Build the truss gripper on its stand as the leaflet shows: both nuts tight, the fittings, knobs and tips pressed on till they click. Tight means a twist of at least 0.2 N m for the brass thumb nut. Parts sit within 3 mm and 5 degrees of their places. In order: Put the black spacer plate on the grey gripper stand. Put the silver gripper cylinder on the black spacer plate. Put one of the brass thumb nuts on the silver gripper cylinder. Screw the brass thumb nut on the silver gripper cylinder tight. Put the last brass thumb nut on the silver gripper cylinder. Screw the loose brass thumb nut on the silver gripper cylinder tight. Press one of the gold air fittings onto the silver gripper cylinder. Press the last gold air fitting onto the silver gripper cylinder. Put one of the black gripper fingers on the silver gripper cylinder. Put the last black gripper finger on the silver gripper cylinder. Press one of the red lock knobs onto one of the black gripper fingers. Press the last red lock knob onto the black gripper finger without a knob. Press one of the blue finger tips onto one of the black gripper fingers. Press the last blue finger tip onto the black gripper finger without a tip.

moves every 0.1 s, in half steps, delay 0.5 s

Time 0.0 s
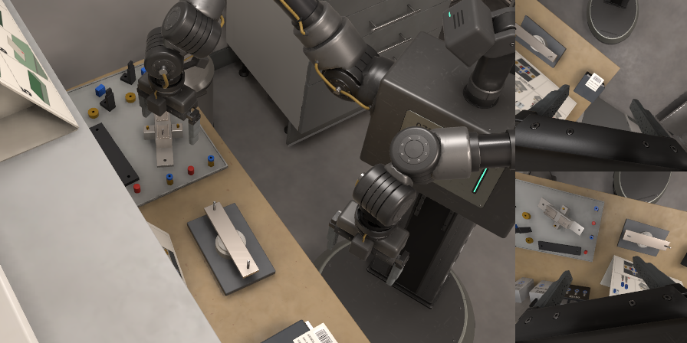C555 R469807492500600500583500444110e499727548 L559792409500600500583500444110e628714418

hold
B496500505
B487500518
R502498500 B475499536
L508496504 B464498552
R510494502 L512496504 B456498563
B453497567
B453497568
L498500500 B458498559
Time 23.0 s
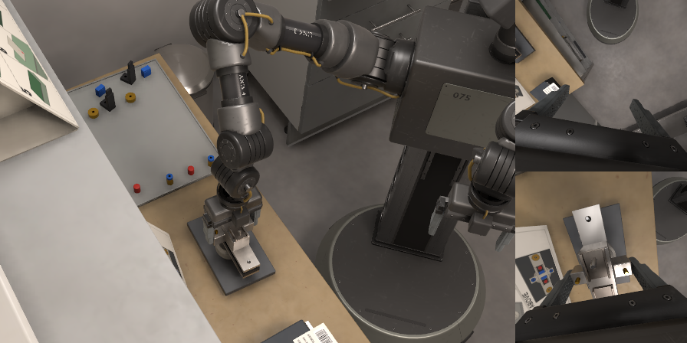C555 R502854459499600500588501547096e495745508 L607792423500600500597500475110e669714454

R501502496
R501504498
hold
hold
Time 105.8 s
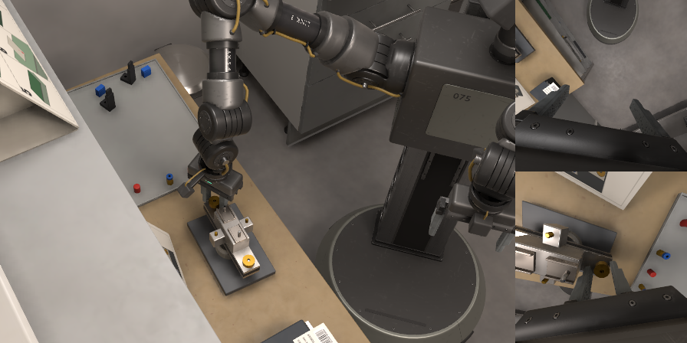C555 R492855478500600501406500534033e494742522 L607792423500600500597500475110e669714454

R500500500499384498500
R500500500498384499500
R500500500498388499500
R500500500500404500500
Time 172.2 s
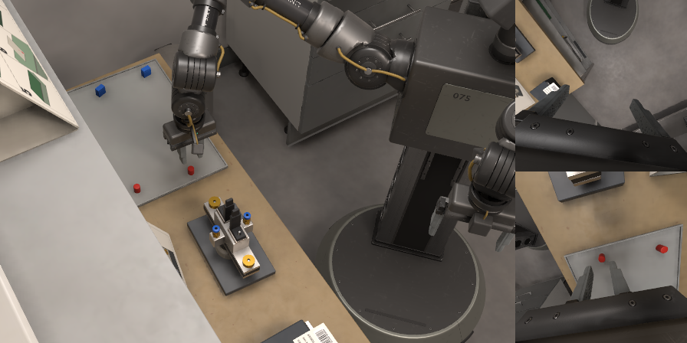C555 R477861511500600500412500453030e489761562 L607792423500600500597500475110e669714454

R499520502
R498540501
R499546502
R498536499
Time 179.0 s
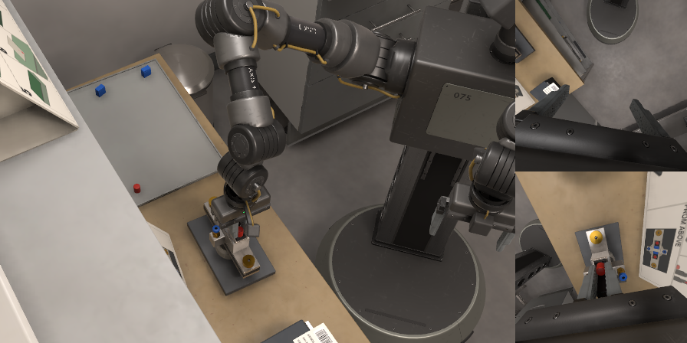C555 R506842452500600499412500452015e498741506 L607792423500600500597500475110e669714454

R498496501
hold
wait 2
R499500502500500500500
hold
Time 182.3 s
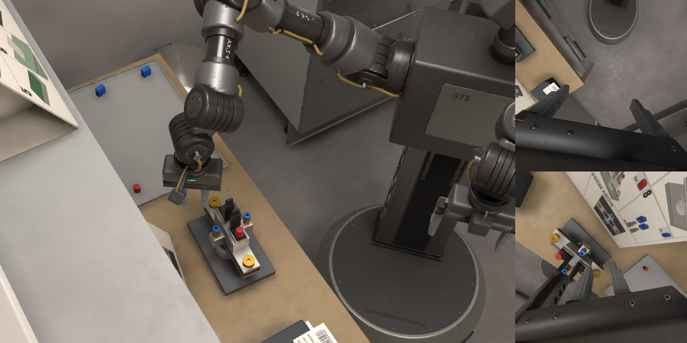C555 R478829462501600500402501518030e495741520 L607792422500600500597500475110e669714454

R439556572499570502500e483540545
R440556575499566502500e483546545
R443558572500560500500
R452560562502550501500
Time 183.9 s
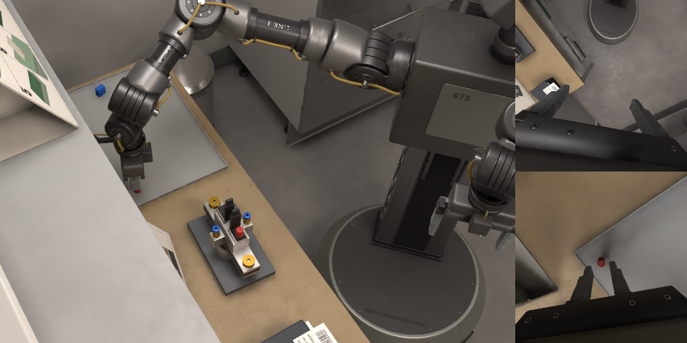C555 R446864497500600500482500598030e481772542 L607792423500600500597500475110e669714454

R500518500
hold
hold
hold
R500500500500500500477
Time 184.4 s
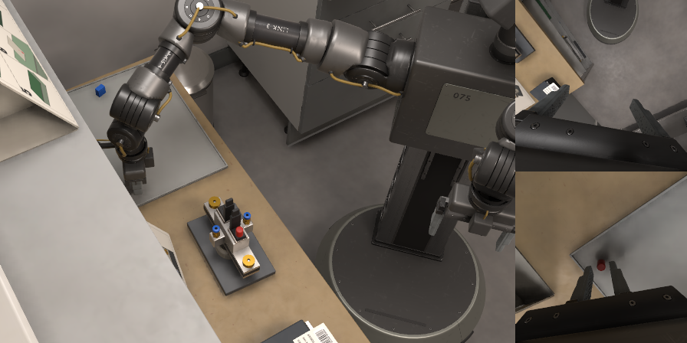C555 R446870497500600500482500598030e481776541 L607792423500600500597500475110e669714454

hold
hold
hold
hold
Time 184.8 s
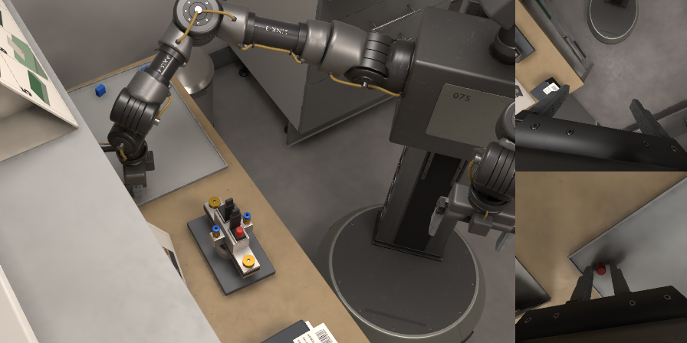C555 R446872497500600500482500598030e480776541 L607792423500600500597500475110e669714454

hold
hold
hold
R510474494500504500500
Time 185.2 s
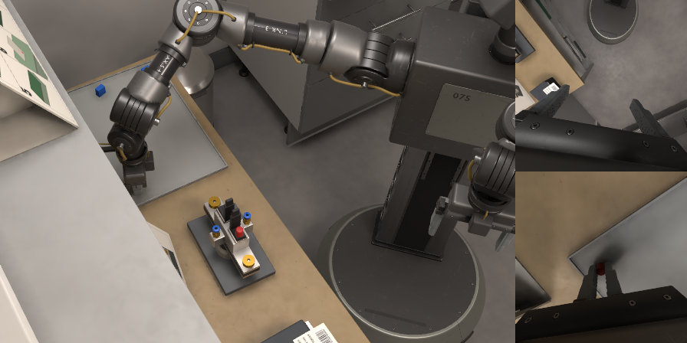C555 R446872497500600500482500598015e480776541 L607792423500600500597500475110e669714454

R525450486500512500500
R549434474499528502500e508464508
R572436466502542501500e511452499
R584436459501554498500e515438490
R589436456501562498500e517438484
R587438453501568498500e518436478
R588440451501570498500e518442472
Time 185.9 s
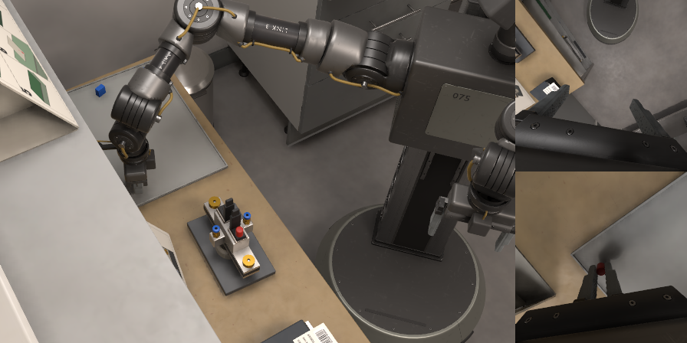C555 R448867495500600499486500599015e481774542 L607792423500600500597500475110e669714454

R588442451501570498500e517448467
R590442450501570498500
R586446451499564498500
R579452453499556498500
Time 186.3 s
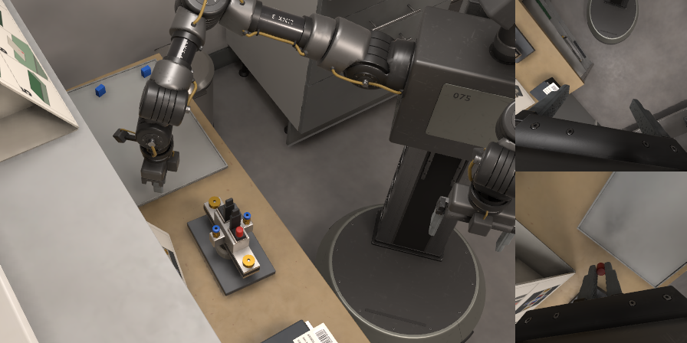C555 R465853486499600500526500597015e485760540 L607792423500600500597500475110e669714454

R570464457499544498500
R561478461501534498500
R543500470501522498500
R526516480501514498500
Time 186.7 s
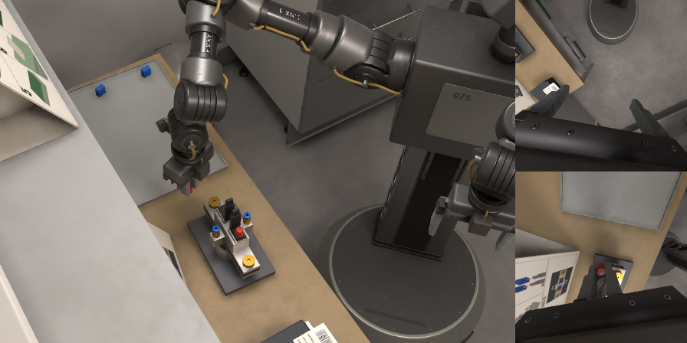C555 R483841477499600501568500574015e488751534 L607792423500600500597500475110e669714454

R511518491
hold
R500500500
hold
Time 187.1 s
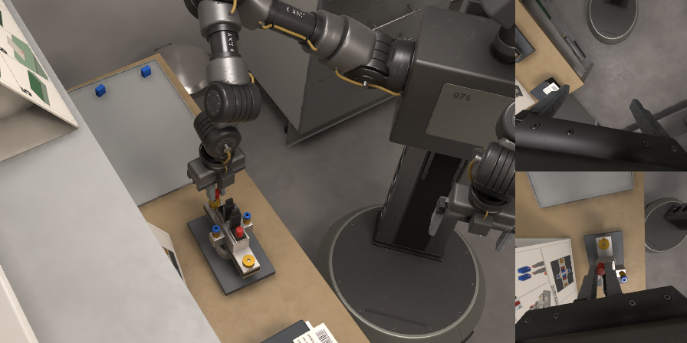C555 R496835469499600501586500551015e492745526 L607792423500600500597500475110e669714454

hold
R501502498
R498506499
R498510499498500499500
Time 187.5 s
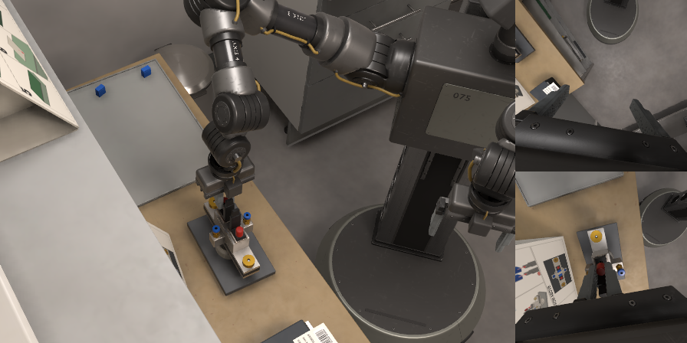C555 R498838467500600501588499548015e491745524 L607792423500600500597500475110e669714454

R500510500
R502510501
R502510501
R502512501
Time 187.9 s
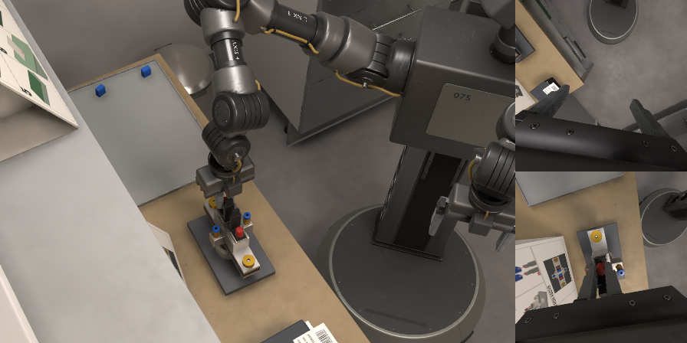C555 R498838467500600501588500548015e491746524 L607792423500600500597500475110e669714454

R500512500499500502500
R500512500
R500512500
R500512500
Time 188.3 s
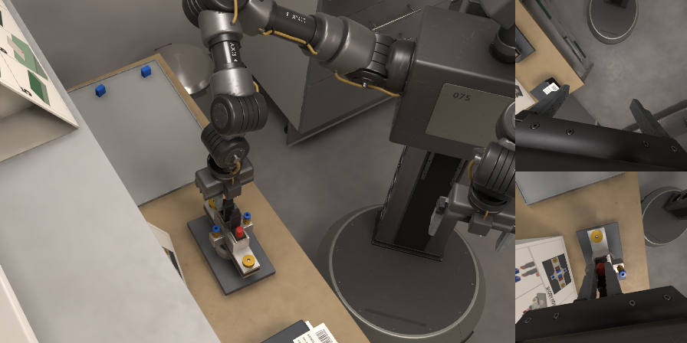C555 R498840467500600500588500548015e490747524 L607792423500600500597500475110e669714454

hold
R498500499
hold
hold
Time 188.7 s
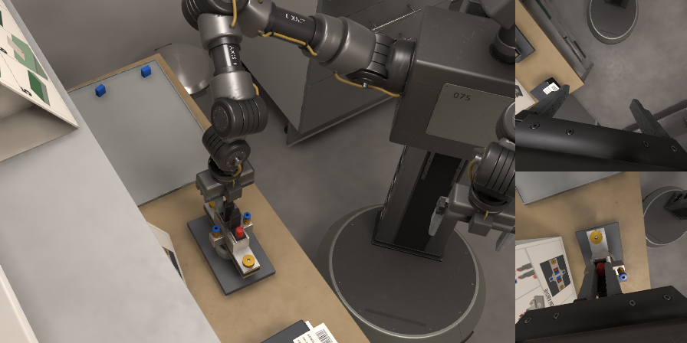C555 R498842467500600500588501548015e490748523 L607792423500600500597500475110e669714454

hold
hold
hold
R498498499
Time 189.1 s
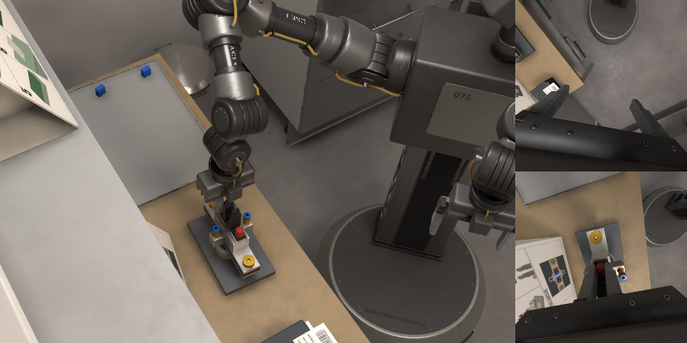C555 R498842467500600500588500548015e490748523 L607792423500600500597500475110e669714454

hold
hold
hold
hold
R498496499
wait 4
R500500500500500500500
hold
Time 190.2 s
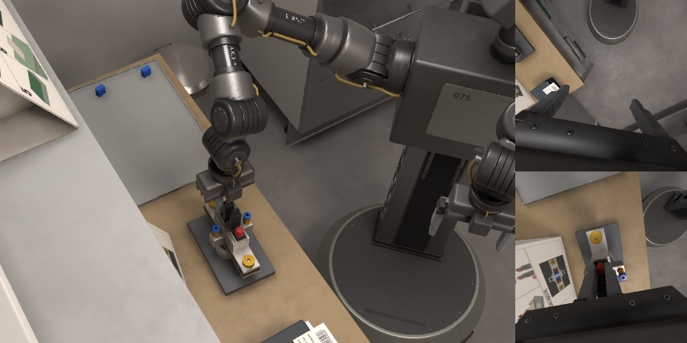C555 R498842467500600500588500548015e490748524 L607792423500600500597500475110e669714454

hold
hold
R500500500500500500514
R500500500500500500509
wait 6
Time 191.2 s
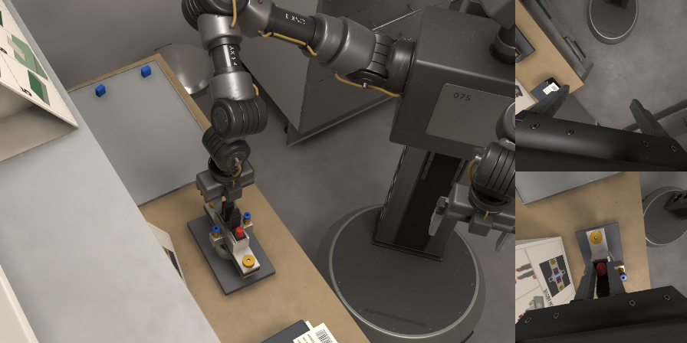C555 R498842467500600500588500548028e490748523 L607792423500600500597500475110e669714454

R502468501
R501440504
R490430528
R477446560e512478570
R462476587500498500500e511486588
R452504599500496500512e510498594
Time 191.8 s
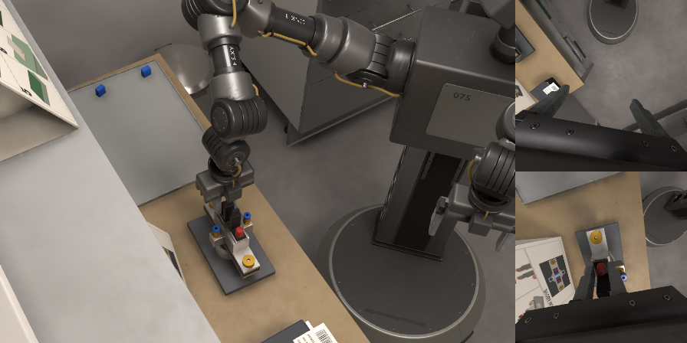C555 R498840467500600500588500548024e490747524 L607792423500600500597500475110e669714454

R451524605502496501500e508510593
R455528606502494501500e513508591
R456528608e517510590
R455526606501494502500e520510584
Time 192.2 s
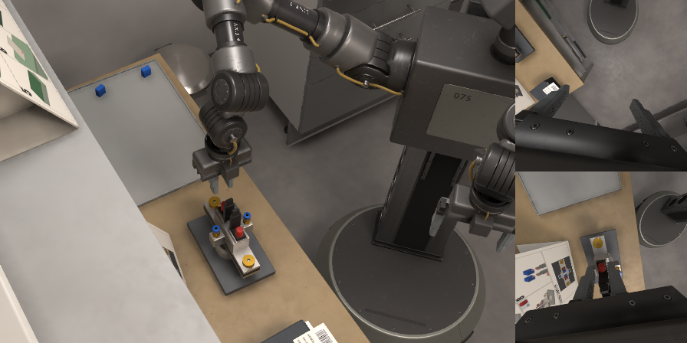C555 R494829477500600500588500548024e493742537 L607792423500600500597500475110e669714454

R452526607502494501500e525508577
R450526609502494501500
R452526609502496501500
R453524610501494502500
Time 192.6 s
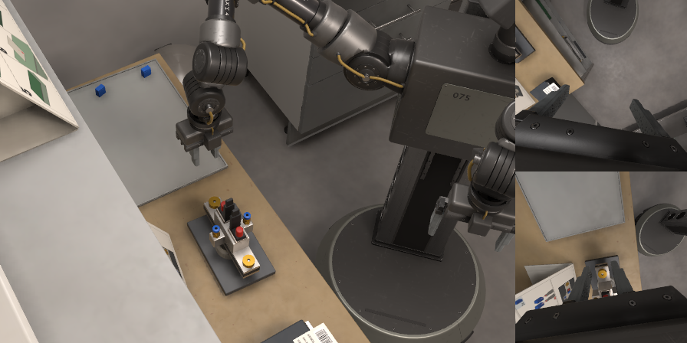C555 R484835498500600499586500551036e495745556 L607792423500600500597500475110e669714454

R453524610501494502500
R452524609500494500500
R453524605500494500500
R453524603
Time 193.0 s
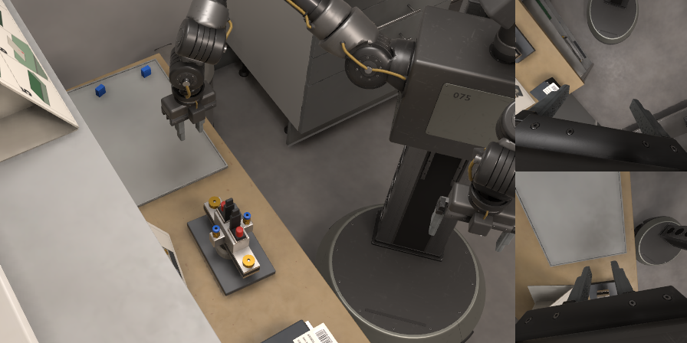C555 R475840519501600500584500555036e500746570 L607792423500600500597500475110e669714454

R456524602501496502500
R455526606501494502500
R457526604502494501500
R455526606502494501500
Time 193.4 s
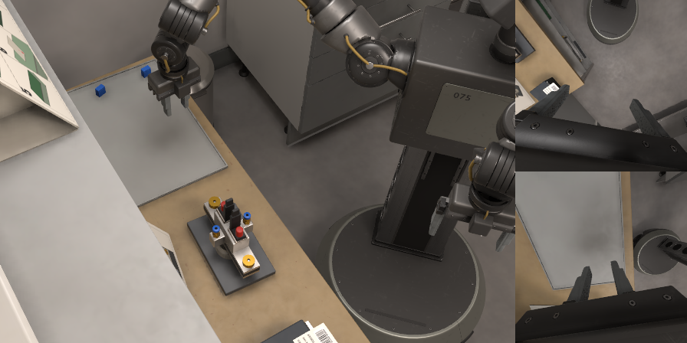C555 R465845540501600499581500558036e505747579 L607792423500600500597500475110e669714454

R455526604
R456526600499496502500
R461528589
R468530572502496501500
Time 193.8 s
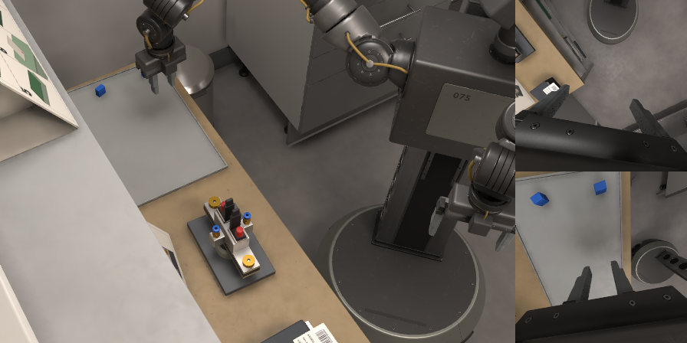C555 R456850561500600500579500561036e507749583 L607792423500600500597500475110e669714454

R479536548502498501500
R487538525
R495526509
R499510502
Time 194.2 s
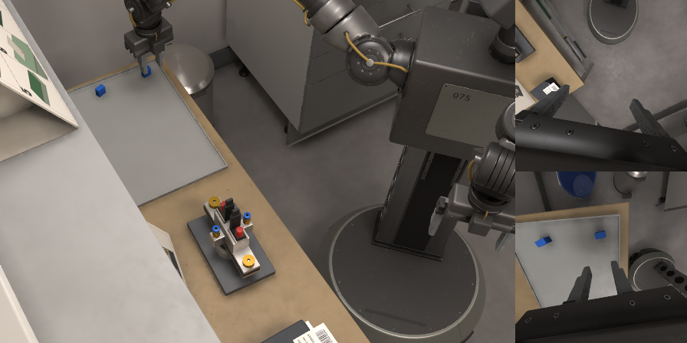C555 R447856581500600499577500563036e504755584 L607792423500600500597500475110e669714454

hold
hold
hold
R497520497500496500500
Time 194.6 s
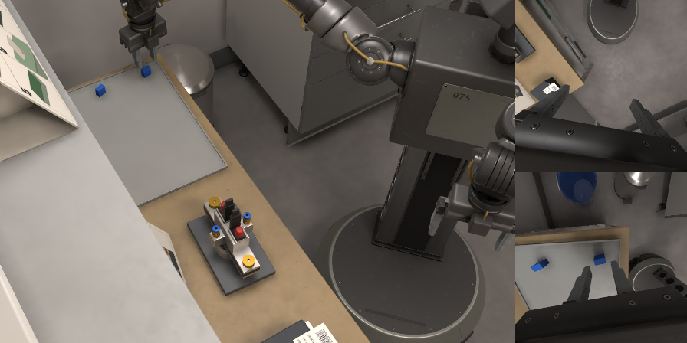C555 R444863588500600500577500564036e501761584 L607792423500600500597500475110e669714454

R495540495500494500500
R497546495500494500500
R500536500
R502518501
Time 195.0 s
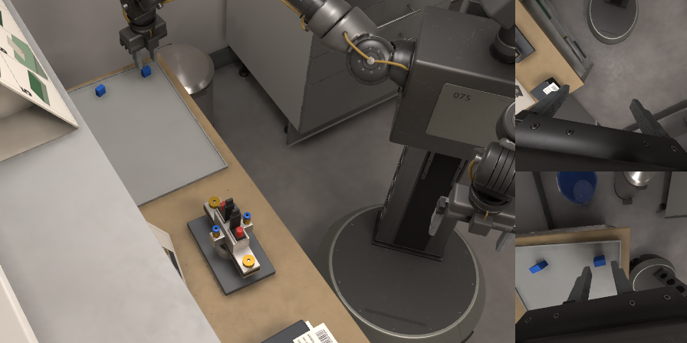C555 R444863588500600500577500564036e501761584 L607792423500600500597500475110e669714454

R502506501
hold
hold
R500500500500500500475
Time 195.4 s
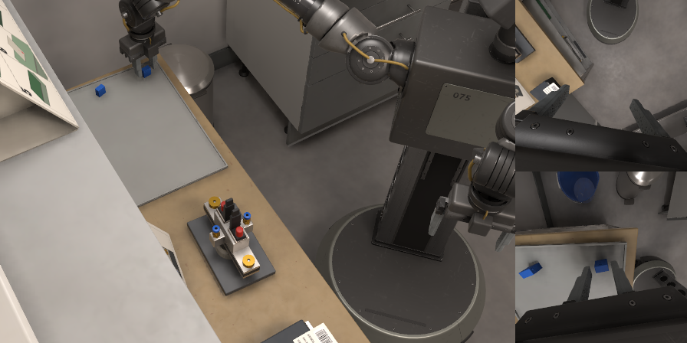C555 R444870588500600500574500567036e499765583 L607792423500600500597500475110e669714454

hold
hold
hold
hold
hold
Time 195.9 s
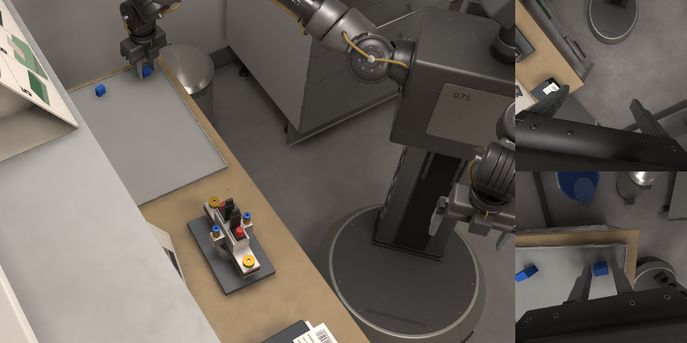C555 R444871588500600500574500567036e498766583 L607792423500600500597500475110e669714454

hold
hold
R506476485
R513454466
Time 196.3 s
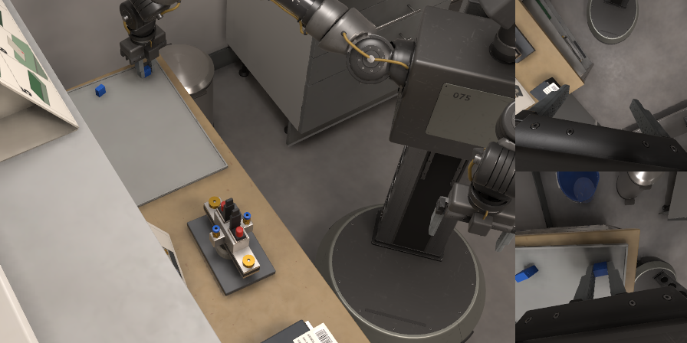C555 R444871588500600500574500567022e498766583 L607792423500600500597500475110e669714454

R527442439500502500500
R540448415500504500500
R546454399500506500500
R548460393
R548462393498506499500
R546462394498506499500
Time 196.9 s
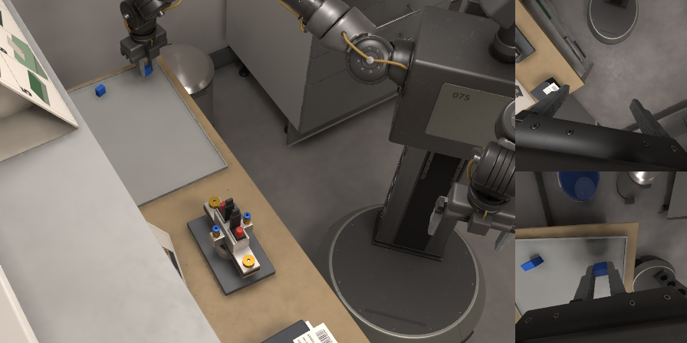C555 R446864582500600500575500566022e501760584 L607792423500600500597500475110e669714454

R544462398499506498500
R547460397499506498500
R549460395499506498500
R552462394500506500500e484496475
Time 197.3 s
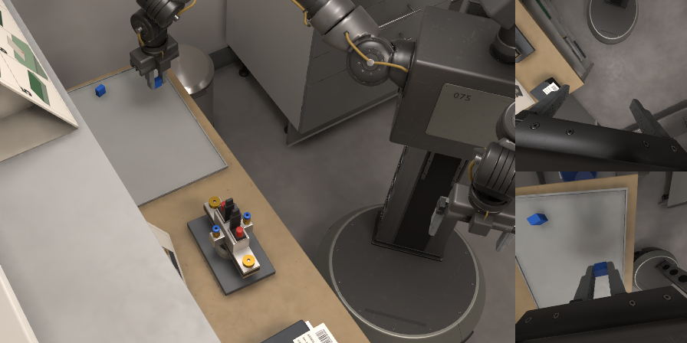C555 R456856561499600501577500564022e505752583 L607792423500600500597500475110e669714454

R552460392500506500500e480498468
R549458395500506500500
R546458394499506498500
R545458394499508498500
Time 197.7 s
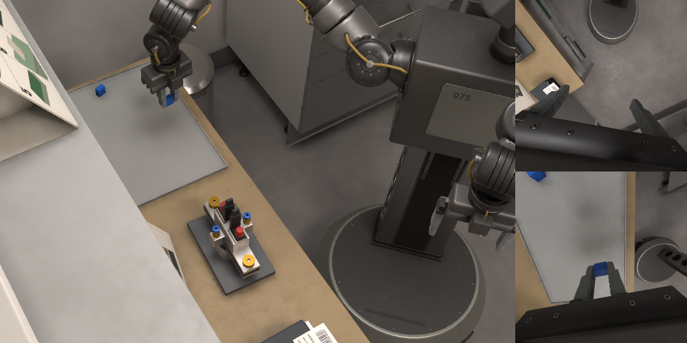C555 R465848541499600500580500560022e504748579 L607792423500600500597500475110e669714454

R545460394499508498500e485470427
R547460395498506499500e491460419
R549458395500504500500e494460415
R549456395498506499500e497466418
